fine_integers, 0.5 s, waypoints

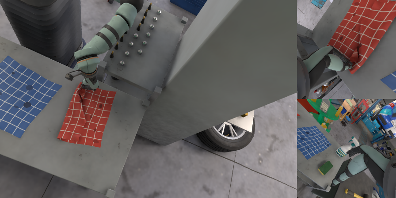R 404 23 1200, 0 0 -100, 100 0 0, 81, tips 13 -10 103, 18 89 104, 3 90 105. L 442 482 911, 1 -48 -87, -9 -87 48, 0, tips 11 -35 105, 18 -39 105, 4 -39 106. Camera 775 655 1765, -43 11 -90, -33 90 27
40425,2292,119982,-22214,-22194,60,8060,1259,-1033,10330,1784,8897,10428,338,8962,10529,44190,48236,91080,26339,-1085,447,0,1139,-3544,10466,1771,-3938,10458,409,-3934,10617

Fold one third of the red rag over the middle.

40419,2310,119981,-22214,-22197,61,8060,1258,-1031,10331,1784,8896,10429,337,8960,10529,44133,48613,91271,26344,-1090,445,0,1289,-2757,10457,1871,-5237,10722,307,-5314,10760
